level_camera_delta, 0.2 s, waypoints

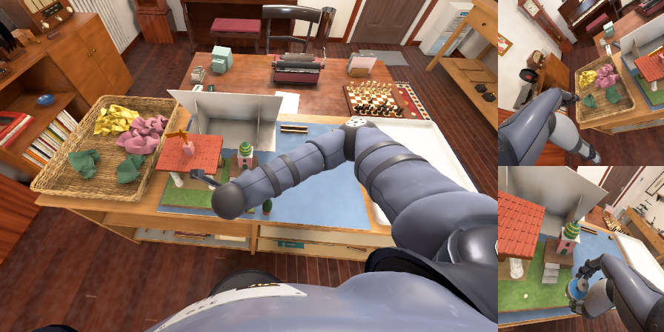R -18 556 278, -11 99 10, 52 -3 85, 37, tips 15 19 124, 23 71 125, 6 71 125, -10 43 56, -22 42 51. L -522 250 177, 0 100 0, 20 0 -98, 96, tips 15 12 123, 21 -106 124, 4 -106 125, -13 -107 122, -28 -104 102. Base. Head -11 56. Camera 714, 0 83 56, 100 0 0

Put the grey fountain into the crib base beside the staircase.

R477521497500504500485t501512498i499494499m500495498r500500500l501499501 L501499499500500500500 B500500500
